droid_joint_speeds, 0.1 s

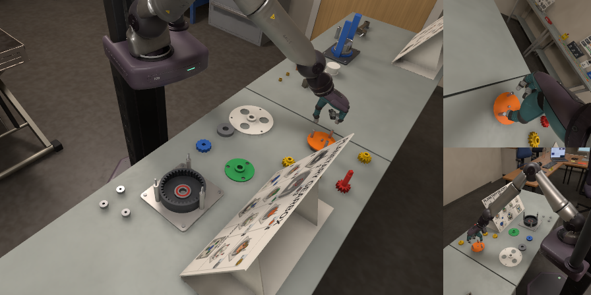R joints -13 53 34 91 -52 11 19, 504 394 872, -1 0 -100, 55 84 0, 35, tips 15 12 125, 15 81 126, 6 44 74, -10 40 66, -21 39 59. Torso joints 690. Base. Camera 941 -363 1518, -56 43 -71, 56 83 7

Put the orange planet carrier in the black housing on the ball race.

[0.00, 0.04, -0.03, 0.00, -0.02, -0.04, -0.01, 0.60, 0.000, -0.045, 0.000, 0.000, 0.046, 0.000, 0.000, 0.000, 0.000, 0.000, 0.000, 0.000, 0.000, 0.000, 0.000, 0.000, 0.000, 0.000, 0.00]
